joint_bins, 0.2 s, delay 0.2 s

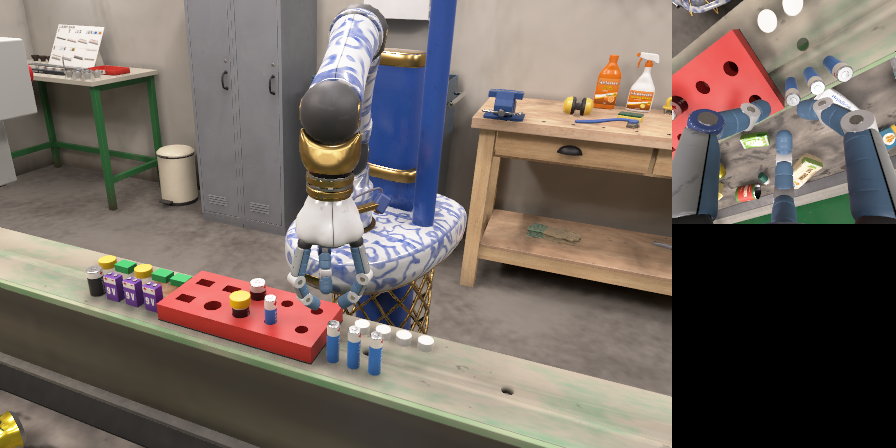R joints -44 32 -16 77 9 72 -16, 497 288 106, -1 0 -100, 72 69 -1, 30, tips 0 -23 146, 20 11 146, -19 11 146. Torso joints 496. Base. Camera 1004 664 492, -74 -54 -40, -59 80 2

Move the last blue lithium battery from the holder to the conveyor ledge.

138 124 127 141 128 120 115 54 128 128 128 128 128 128 128 128 128 128 128 128 128
